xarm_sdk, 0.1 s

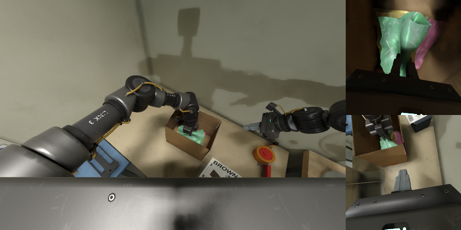R 388 -364 278, 29 50 -82, 87 -50 0, 0. L 445 -119 94, -9 -16 -98, 86 -50 0, 14. Base. Head 0 56. Camera 121 0 785, 56 0 -83, 0 -100 0
right.set_servo_cartesian([388.1, -364.0, 278.4, 180.0, -35.3, 59.9])
right.set_gripper_position(0)
left.set_servo_cartesian([444.8, -119.4, 94.2, 179.8, 10.2, 59.8])
left.set_gripper_position(106)
base.move(0.0, 0.0, 0.0)
head.move(0.1, 56.0)

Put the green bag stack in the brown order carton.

right.set_servo_cartesian([388.2, -364.2, 278.3, 180.0, -35.3, 59.9])
left.set_servo_cartesian([444.9, -119.6, 94.3, 179.7, 10.2, 59.8])
left.set_gripper_position(345)
head.move(0.2, 56.0)
